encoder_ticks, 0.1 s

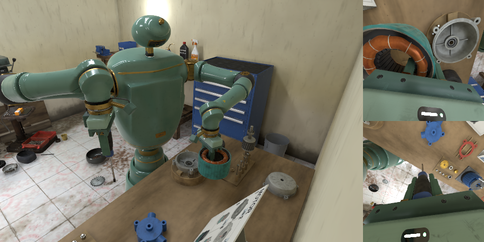R joints 130 66 -103 111 151 -124 29, 426 -332 311, 0 1 -100, 87 -49 -1, 29. L joints 99 19 -100 97 119 -97 10, 465 42 129, 0 0 -100, -99 14 0, 33. Torso joints 307. Base. Camera 971 -456 676, -72 52 -47, 58 82 1
3528,2796,872,3312,3770,634,2372,29,3176,2259,914,3153,3399,946,2162,33,307,0,0,2048

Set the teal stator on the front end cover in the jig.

3531,2798,872,3316,3771,633,2375,19,3220,2268,905,3285,3401,958,2271,0,307,0,0,2048
